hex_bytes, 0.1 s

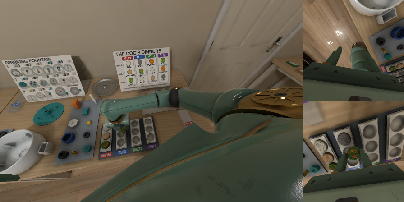R -165 559 221, 1 100 -1, 99 -1 13, 39. L -534 477 -40, 0 100 0, 55 0 83, 69. Base. Camera 637, 0 80 60, 100 0 0

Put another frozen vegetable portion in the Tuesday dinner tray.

7DE7C78268078097DDADF8008008008008008005FD800800800
